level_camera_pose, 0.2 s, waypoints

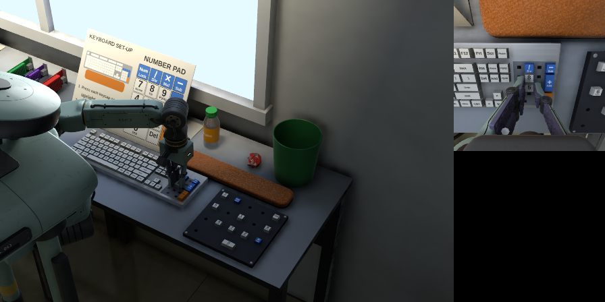R -131 1329 1414, 0 100 0, 86 0 -52, 16. Base. Camera 2169, 1 65 76, 100 -1 0
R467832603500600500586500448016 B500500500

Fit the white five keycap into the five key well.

R468832604500600500586500448028
